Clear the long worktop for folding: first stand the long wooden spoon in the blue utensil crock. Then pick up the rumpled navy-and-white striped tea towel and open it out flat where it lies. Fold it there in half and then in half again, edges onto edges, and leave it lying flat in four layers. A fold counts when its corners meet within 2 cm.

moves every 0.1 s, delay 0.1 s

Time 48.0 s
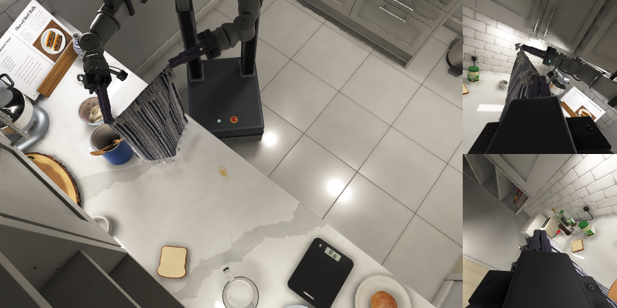C570 R411713350529509405439579489002e403707432 L451713397411509455457453577002e511707450

R502507498503501502500 L503507499500498496500
R505517496507501504500 L506517497500496491500
R509525493511502505500 L510524494501495487500
R512529490513502506500 L513529490500494484500
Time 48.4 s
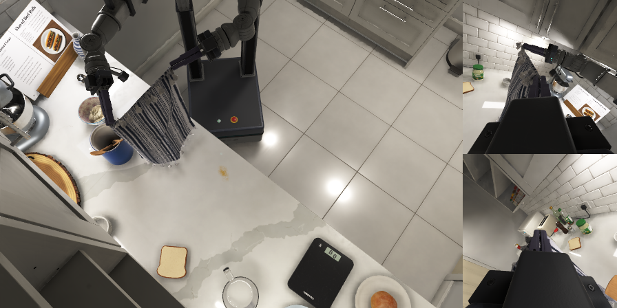C570 R412716349528514405437577493002e404707431 L452716396413514453452456576002e511707450

R516530487513502506500 L517530487500493482500
R518529485513502506500 L519529485499492482500
R521527483513502506500 L522526483499491482500
R523525481512502505500 L523525481499492483500
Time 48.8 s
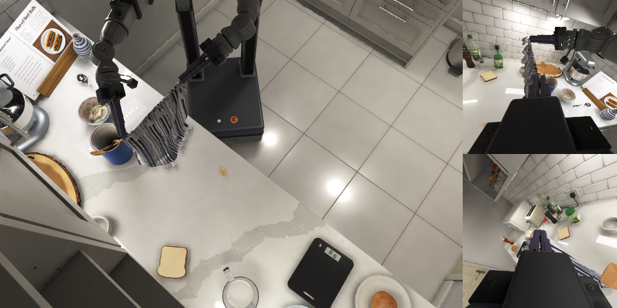C570 R419730343523536409430570510002e414707422 L459730390426536443434473570002e510707450

R526524479512502505500 L526524479500492482500
R527525477513501505500 L528524477501492482500
R529525476513501505500 L529525476503493482500
R531525475514501504500 L531525475505494482500
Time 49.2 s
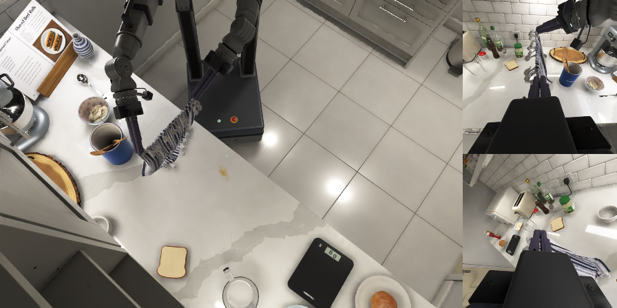C570 R429739335518551416426563522002e422707412 L468739382442550436423489562002e510707446

R533525474515501504500 L533525473506495483500
R534525472515501505500 L534525472507495483500
R536524470515500505500 L536524470508496484500
R536522471514500504500 L537522470509496486500
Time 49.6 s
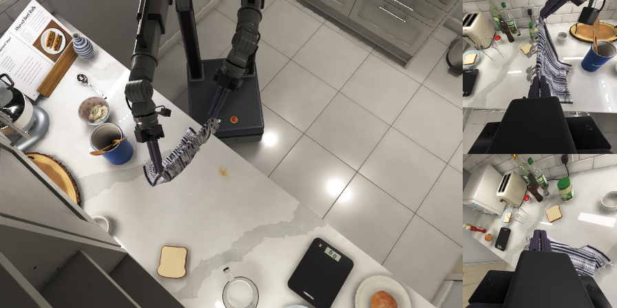C570 R445751321512570430422550537002e440707387 L484751369464570439417506555002e511707430

R529517476511501503500 L530517476508497489500
R521511483508501502500 L521511483506498492500
R512504493505500501500 L511504492
R504500499
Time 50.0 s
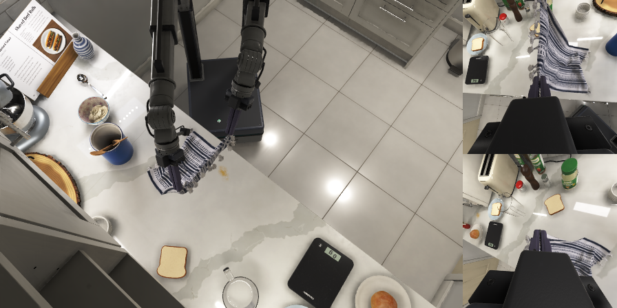C570 R455758312509580441420542544002e448707375 L495758359476580445416512554002e513707419

L500499502
L500499502500500500500
hold
hold
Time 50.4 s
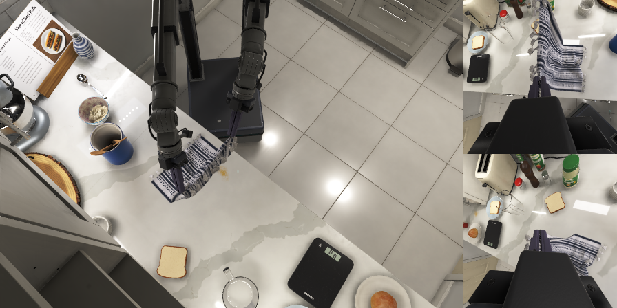C570 R456758312509581442420541544002e449707373 L496758359477581446416512554002e513707418

R499499501
hold
R499499500
hold
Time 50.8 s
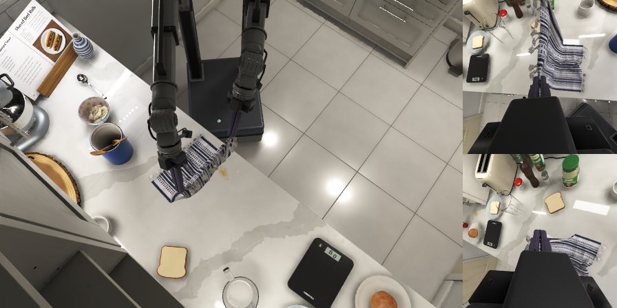C570 R456758312509581442420541544002e449707373 L496758359477581446416512554002e513707418

hold
hold
hold
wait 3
R500501501 L500501501
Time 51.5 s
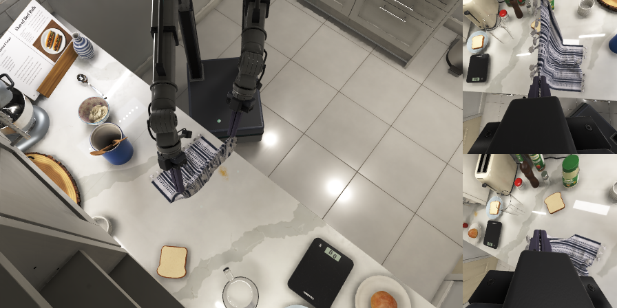C570 R456758311509581442420541544002e449707373 L496758359477581446416512554002e513707418

R500505501e500506501 L500505501e500506500
R500509501e500511501 L500510501e500511500
R500514501e500515501 L500514500e500515500
R500518501e500519500 L500518500e500519500
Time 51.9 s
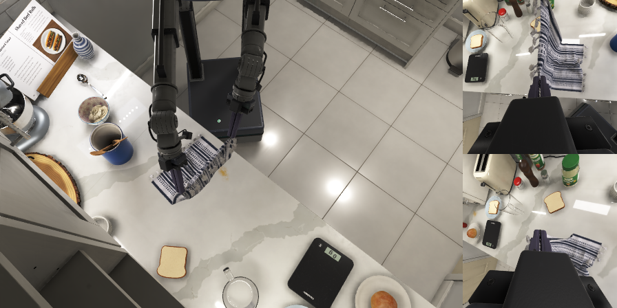C570 R456761312509581442420541544002e449710373 L496761359477581446416512554002e513710418

R500522501e500521499 L500522501e500521499
R500525501e500522497 L501525501e499522498
R500527501e500522496 L501527501e499522497
R500526500e500522497 L500526501e499522497
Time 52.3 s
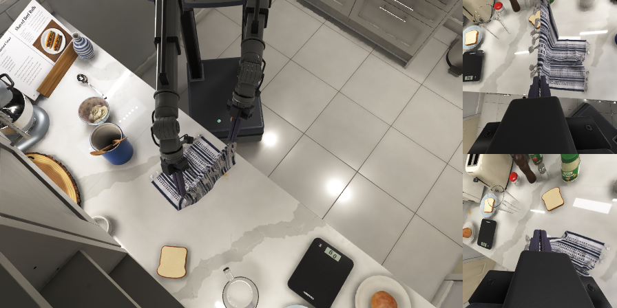C570 R456771312509582443420540545002e449719373 L496771359477581447417512554002e513719418

R501526500e500522498 L500526501e499522498
R501525501e500522499 L500525501e499522499
R500526501e500522499 L500526501e499522499
R500525501e500522499 L500525501e499522499
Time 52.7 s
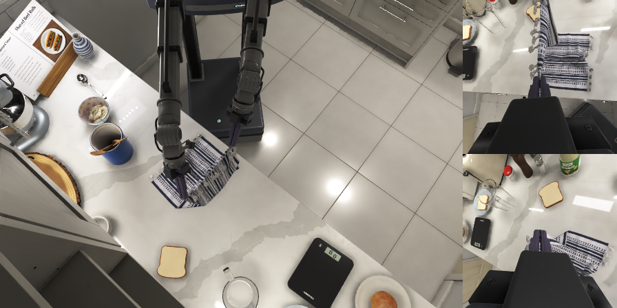C570 R456781311509582443420540545002e449729372 L496781359477582447417512554002e513729417

R500525501e500523500 L500526500e500523499
R500525501e500522500 L500525500e500522499
R500525501e500522499 L501525501e500522499
R500525501e500522499 L501525501e500522500
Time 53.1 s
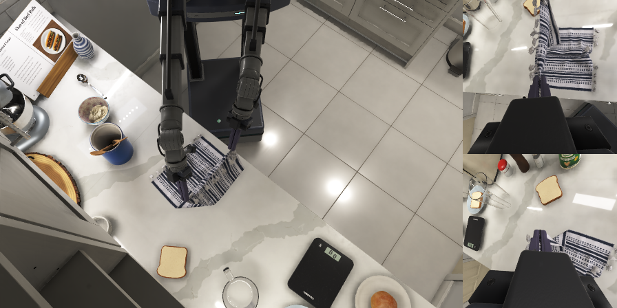C570 R456792312509582444420540545002e449739372 L496791359477582447417512554002e513739417

R500525501e500522499 L500526501e500522499
R500525501e500522499 L500525501e499522499
R500525501e500522499 L500524501e500522500
R500524501e500522499 L500524501e500522500
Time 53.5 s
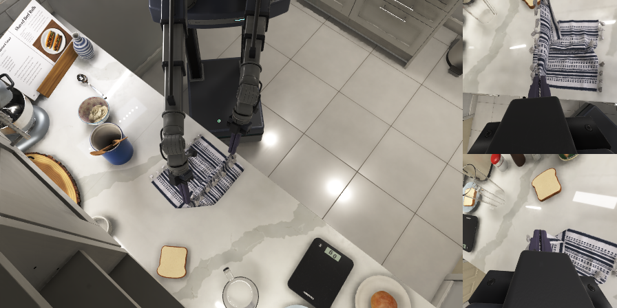C570 R456802312509582443420540545002e449749372 L496801359477582447417512554002e513749417

R500525500e500522499 L500525500e500522499
R500526500e500522498 L500526500e499522499
R500525500e500522499 L500525501e500522499
R500524501e500522500 L500524501e500522501
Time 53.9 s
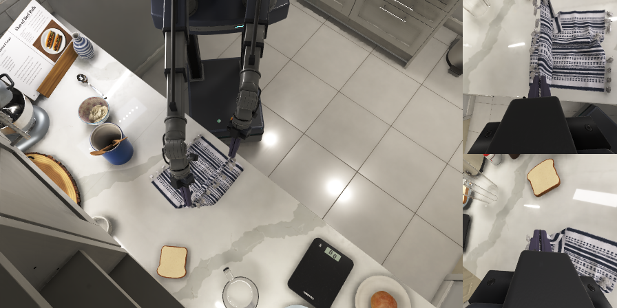C570 R456812311509582444420540545002e449759372 L496811359478582447417512554002e513759417

R501525501e500522500 L501525501e500522499
R501525501e500522499 L501525500e500522499
R500524501e500522500 L500524500e500522500
R500522501e499522502 L500522501e500522502
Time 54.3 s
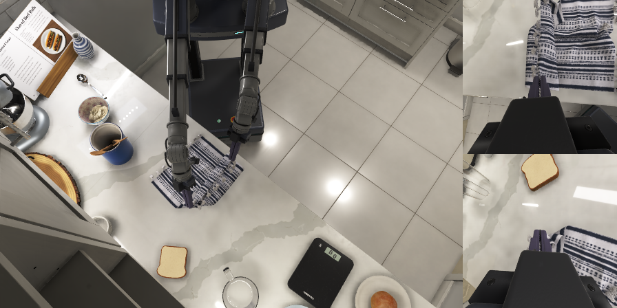C570 R456821312509582444420540545002e449769372 L496821359477582447417512554002e513769417

R500518501e499522503 L500518501e501522504
R500512501e499515502 L500512501e501515502
R500506500e499508501 L500507501e500508501
hold
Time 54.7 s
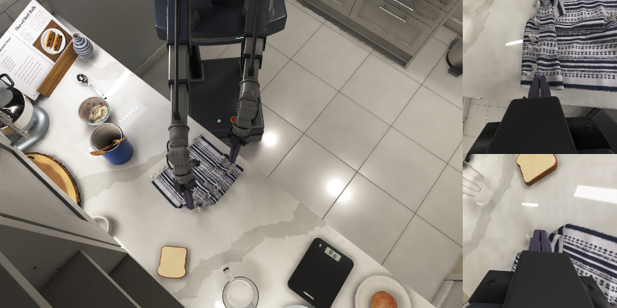C570 R456829312509581442420541544002e449777373 L496828359477581446416512554002e513777418

hold
R500499501
hold
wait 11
R509493493496500499500 L509494493495500500500
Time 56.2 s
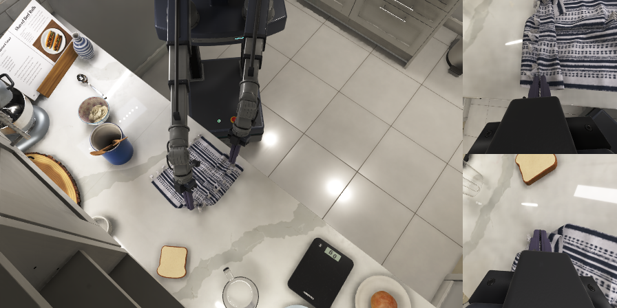C570 R456829312509581442420541544002e449778373 L496829359477581446416512554002e513778418

R519488485491500499500 L519488485491499500500
R529483477489500499500 L529483477488498501500
R534480472488500498500 L535480472486498501500
R537483469490500498500 L538483469489498500500
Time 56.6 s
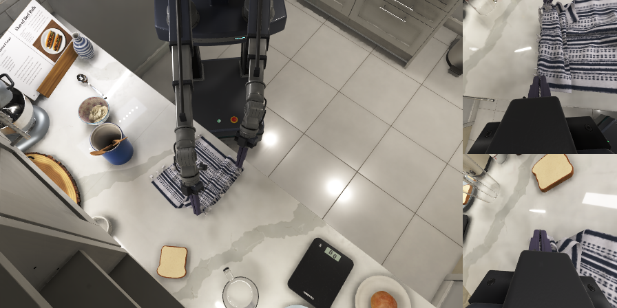C570 R467823302511572431421548538002e458778371 L507823350477571434415519550002e522778416

R538487469493500499500 L538488469492499500500
R538492468496500499500 L538492468
R537495469498500499500 L538495468497500500500
R538496469 L538497469
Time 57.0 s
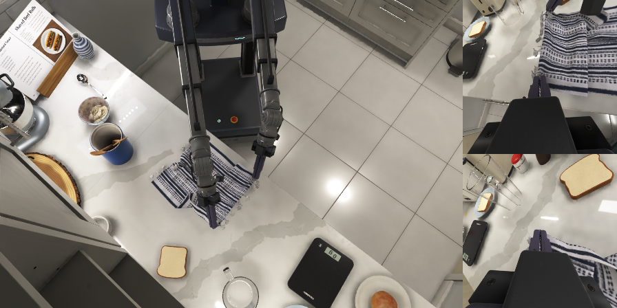C570 R481820290512567426422552535002e468778363 L521820338477566429415523548002e532778409

R538497469499499499500 L538498469
R538497469 L538498469
R537498469500499498500 L537499470
R531499474501499498500 L531500475500499499500
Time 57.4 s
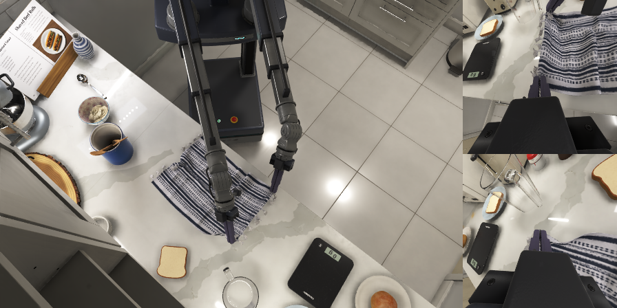C570 R499820275514566426422553533002e485778346 L539820322477566428415523548002e549778392

R525500480501499498500 L525500480
R517499487501499498500 L518500486
R511499491501499498500 L512499491501500500500
R506498495 L506499496
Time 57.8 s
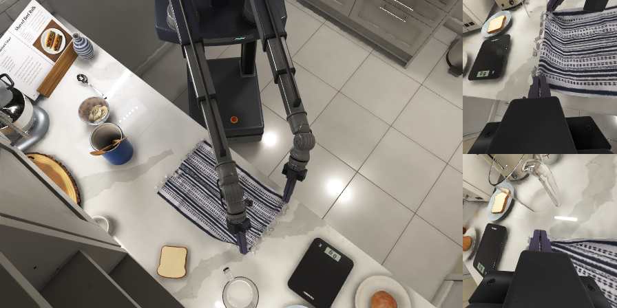C570 R508820268516567427423555533002e491778338 L548820315478566429415523548002e556778385

R502498499 L502498499
hold
hold
hold
hold
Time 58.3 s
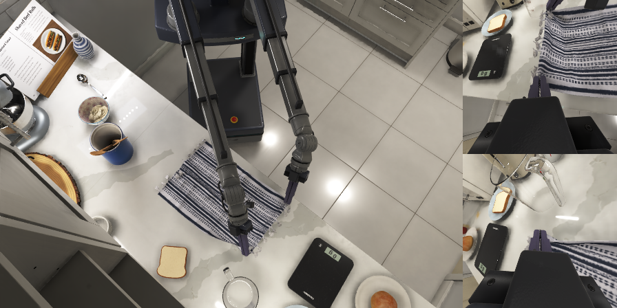C570 R509820268517567428424555533002e491778337 L549820315478567429415523548002e557778384

R499498501
L498498502
hold
R499498501
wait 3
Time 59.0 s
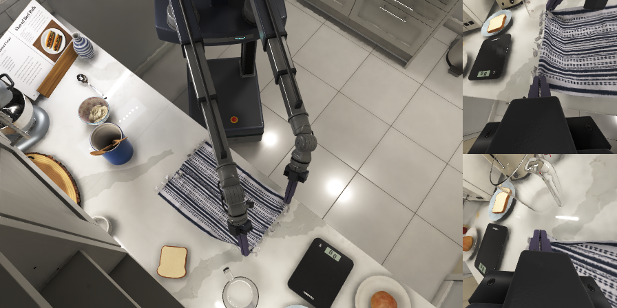C570 R508820268517567428424555533002e491778337 L548820315478567429415523548002e557778384

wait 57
R500498501500500500524 L500498501500500500524
hold
hold
hold
hold
hold
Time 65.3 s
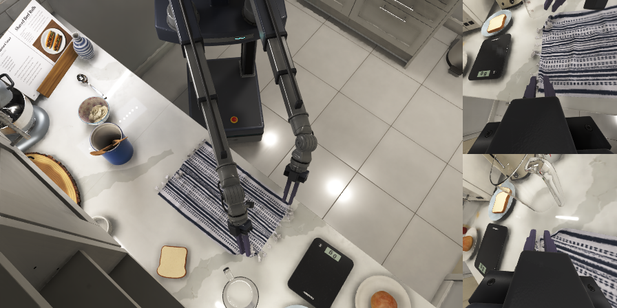C570 R508820268517567428424555533021e491778337 L548820315478567429415523548019e557778384

hold
hold
R499494501498500500486 L501494501498500500486
R499487501493500499500 L503487502494500502500
R498480502489501499504 L504480505490500503505
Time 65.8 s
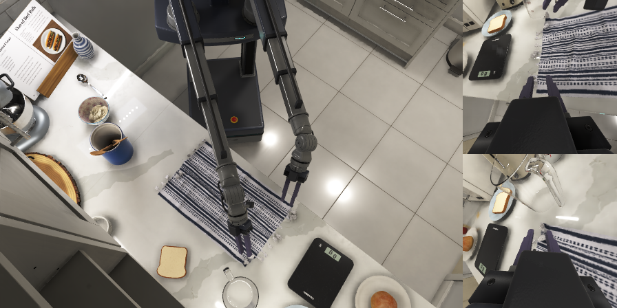C570 R508820267517566427424556533026e491778338 L548820315478566428415523547026e557778385

R496475502486502500500 L502475510487500504500
R485480507489503505506 L490480518491503505500
R469492516495505511500 L472493527499507506500
R457502523500507514500 L459504531505509506519
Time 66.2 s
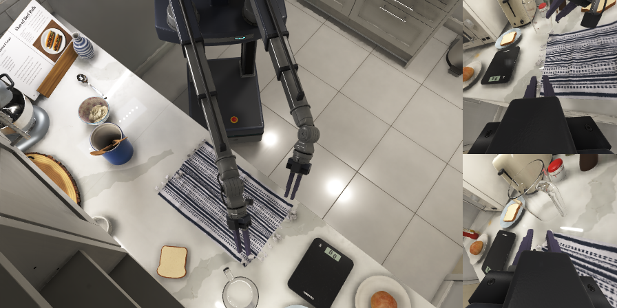C570 R506812269514554417423559525031e490778345 L548812319473553420414525545013e559778394

R452506526504507516500 L454508532508509506500
R454508526506507516500 L456510530510508505500
R458509526508506515500 L460511528510507503500
R464511524510506514500 L464512525510505502500
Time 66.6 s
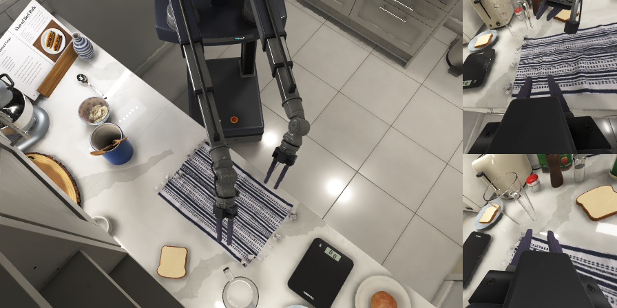C570 R487814279494558418415540535031e485778354 L530815332459558430419513557032e551778400

R469513522511505513500 L469513522510504500500
R474515521513504512500 L473514520510503499500
R476516521515503511500 L477514518510502497500
R481515519514502508500 L481513515508501497500
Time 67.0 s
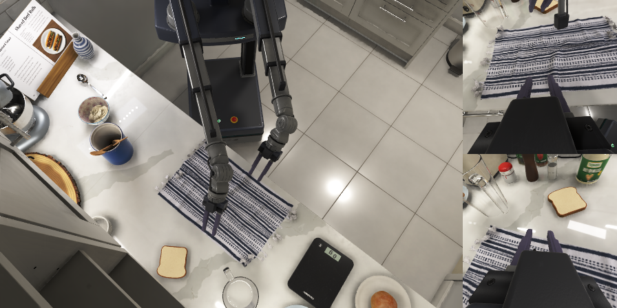C570 R473820288476567430412516545031e482778357 L517821341455568442423503563032e542778403

R486511515511501505500 L485510511506501497500
R491506509507501503500 L491506507504501498500
R496502504 L496502504502500499500
hold
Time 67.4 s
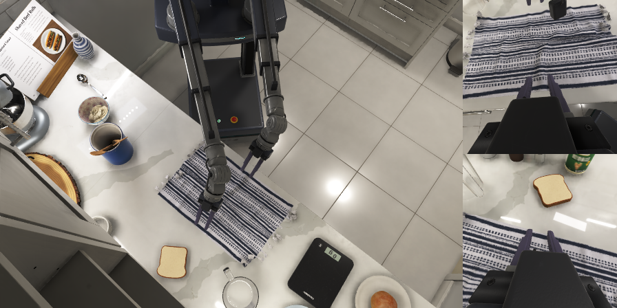C570 R467825294469575442412501548031e481778355 L510825346457575449423500564032e535778403

hold
L500498500
hold
R500499501500500500500
L501499500
hold
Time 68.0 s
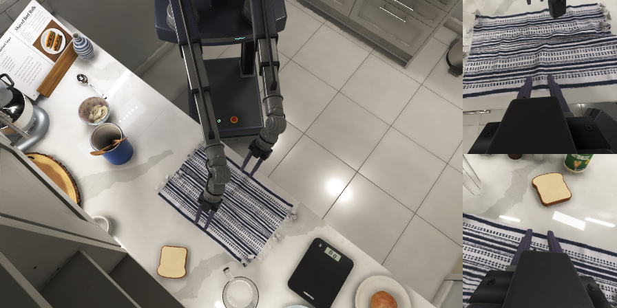C570 R466826294468575442412500548031e481778355 L510825346458575449423500564032e535778403

R500498500
hold
hold
R501503501503500498500 L501503502503500498500
R502508500506500497500 L502508503505500496500
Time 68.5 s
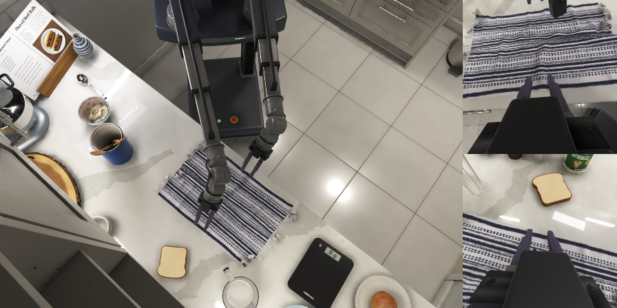C570 R466826294468575442412500548031e481778355 L510826346458575449423500564032e535778403

R501512499509500495500 L501512503508500493500
R501514500511500494500 L501514502509500492500
R501512501510500494500 L501512501509500493500
R501510501508500495500 L500510501507500494500
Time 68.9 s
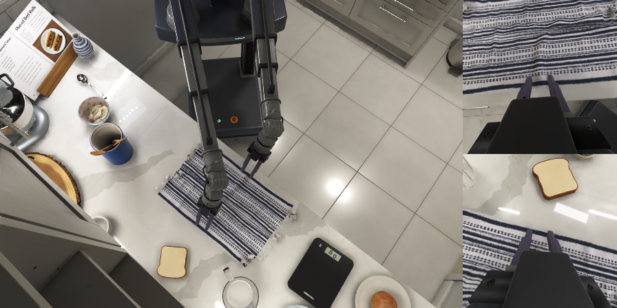C570 R467831294473584452413500549031e478778349 L511830347465583458423500564032e532778398

R500507501507500496500 L500507501506500495500
R499505501506500497500 L500506501505500496500
R500503501504500498500 L500504501503500497500
R500502501503500498500 L500502501502500498500
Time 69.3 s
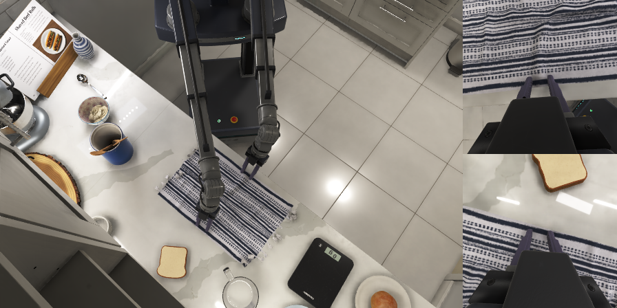C570 R467835294478590461413500548031e476778343 L511834347471589466423500564032e529778393

hold
hold
hold
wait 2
L499500499
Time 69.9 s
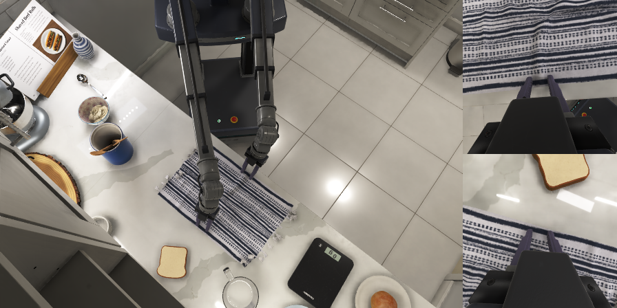C570 R467835294480591463412500548031e475778342 L511835347473590467423500564032e528778392

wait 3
L499500500501500499500
L499501500
hold
hold
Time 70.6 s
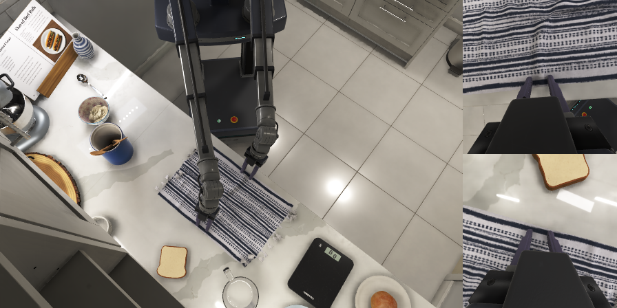C570 R467835294480591463412500548031e475778342 L511835347473591468423500564032e527778392

R500501500501500500490 L499500499501500500490
R500501500501500500490 L499500499501500500490
R500501500500500500490 L499500500500500500490
hold
R501501500500500499490 L499500499500501499490
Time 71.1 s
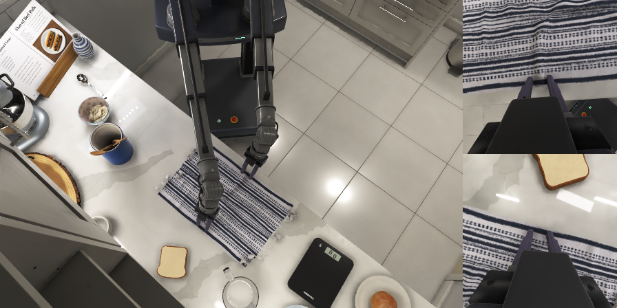C570 R467835294479591463413500548022e475778342 L511835347473591468423500564023e527778392

R501501499501500499490 L500500498501501499490
R501501499501500500490 L500500499501500500490
R501501499500500500490 L500500499500499500490
R501500499500500500494 L500500499500500500494
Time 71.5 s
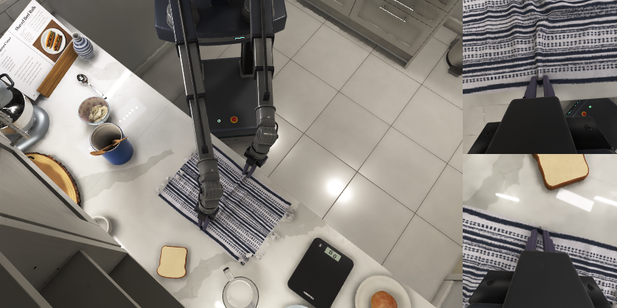C570 R467835294479591464413499548009e475778341 L511835347473591468423500564011e527778392

R501500499500500499495 L500500499500500500494
hold
hold
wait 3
R501496499496500501500 L500496500497500503500
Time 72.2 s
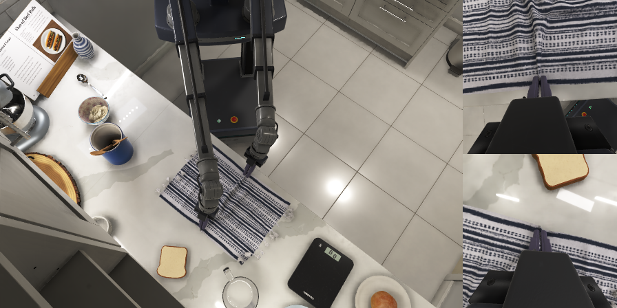C570 R467835294480591464413500549002e475778342 L511835347473591468423500564004e527778392

R501492499491500501500 L500491500493500506500
R501485500485499501500 L500485500490500509500
R500479501482499500500 L500480501488500510500
R501476501481498499500 L501477501487500511500
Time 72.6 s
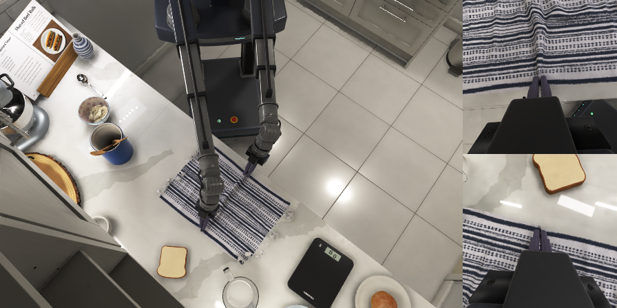C570 R467832294479586453412505548002e476778348 L511832346466585460423500564004e531778397

R501475500481498497500 L501475500487501511500
R501474500482498496500 L501474500488501511500
R500473500482497494500 L500473500489500511500
R500472500483496493500 L501473500489500511500
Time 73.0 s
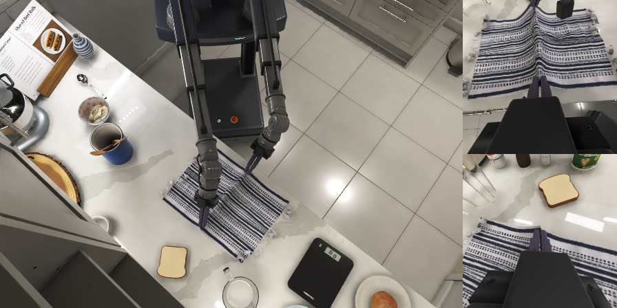C570 R468823294483571431412520542002e473778362 L511823346453570446424499565004e538778405

R501472500483496492500 L501472500489501511500
R502472499484495491500 L502472499490501511500
R502472499485495490500 L502472498490501511500
R503471498485495488500 L503471498490501511500
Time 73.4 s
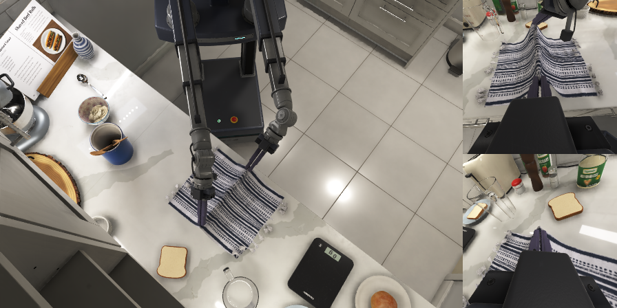C570 R468812293496554416413539530002e467778371 L511812346443553437425497566004e543778410

R505471497486494488500 L505472497491501511500
R507471495487493487500 L506472495492501511500
R507472494488493487500 L508472494492501511500
R507473494490493487500 L508473494492502510500
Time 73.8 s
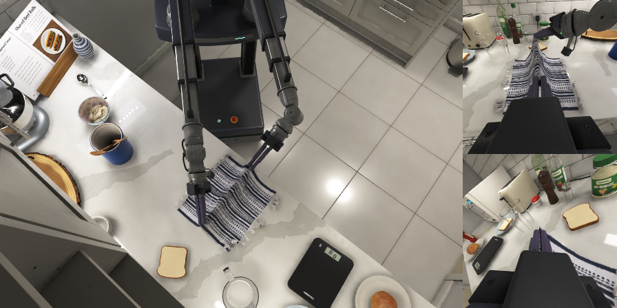C570 R471800292511536407420559513002e460778375 L513800344435535432426494567004e549778411

R508475494491493487500 L508475494493502510500
R508476494492493488500 L509476493494502509500
R508476493492493488500 L509476493494502509500
R509475493492492487500 L509476493495502510500
